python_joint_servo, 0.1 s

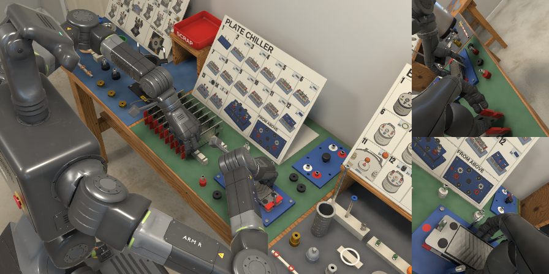R joints 62 58 -72 118 39 -68 62, 479 -223 39, 0 2 -100, 100 4 0, 55, tips 15 10 124, 24 80 126, 6 80 125, -10 43 56, -22 42 51. L joints 84 35 -96 114 75 -45 -8, 396 0 55, 14 0 -99, -5 100 0, 14, tips 15 -33 125, 24 -61 125, 6 -61 125, -10 -41 66, -21 -39 60. Torso joints 252. Base. Camera -105 -747 1103, 41 53 -75, 79 -61 0
right.servo_j([1.079, 1.012, -1.261, 2.055, 0.680, -1.178, 1.083])
right.gripper.move(0.055)
right.move_thumb(0.015, 0.010, 0.124)
right.move_index(0.024, 0.080, 0.126)
right.move_middle(0.006, 0.080, 0.125)
right.move_ring(-0.010, 0.043, 0.056)
right.move_little(-0.022, 0.042, 0.051)
left.servo_j([1.471, 0.617, -1.680, 1.992, 1.301, -0.779, -0.142])
left.gripper.move(0.014)
left.move_thumb(0.015, -0.033, 0.125)
left.move_index(0.024, -0.061, 0.125)
left.move_middle(0.006, -0.061, 0.125)
left.move_ring(-0.010, -0.041, 0.066)
left.move_little(-0.021, -0.039, 0.060)
torso.move(0.252)
base.move(0.000, 0.000, 0.000)

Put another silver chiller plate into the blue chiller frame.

right.servo_j([1.062, 1.012, -1.265, 2.047, 0.661, -1.163, 1.088])
right.gripper.move(0.040)
right.move_thumb(0.017, 0.021, 0.123)
right.move_index(0.023, 0.076, 0.125)
right.move_middle(0.006, 0.074, 0.124)
left.servo_j([1.468, 0.617, -1.681, 1.988, 1.299, -0.776, -0.146])
left.move_index(0.024, -0.062, 0.125)
left.move_middle(0.006, -0.062, 0.125)
left.move_little(-0.022, -0.039, 0.059)
